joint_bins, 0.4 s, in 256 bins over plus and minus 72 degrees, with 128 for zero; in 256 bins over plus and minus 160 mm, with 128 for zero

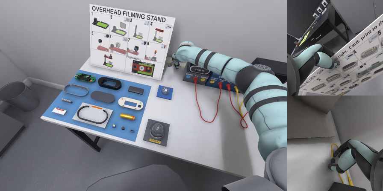R joints 68 54 -67 61 63 -57 52, 677 -375 798, -1 -24 -97, 100 -5 1, 2, tips 14 25 90, 16 43 91, 6 36 62. L joints -66 15 47 106 55 -47 56, -127 632 767, 0 -1 -100, 0 -100 1, 0, tips 12 -38 103, 17 -47 104, 3 -48 105. Torso joints 209. Base. Head -14 46. Camera 153 -19 1319, 55 -17 -82, -24 -97 4

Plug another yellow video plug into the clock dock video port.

128 128 128 128 128 128 128 0 128 130 128 128 127 128 128 128 128 128 128 128 128 128 128 128 0 128 128 128 128 128 128 128 128 128 128 128 128 128 128 128
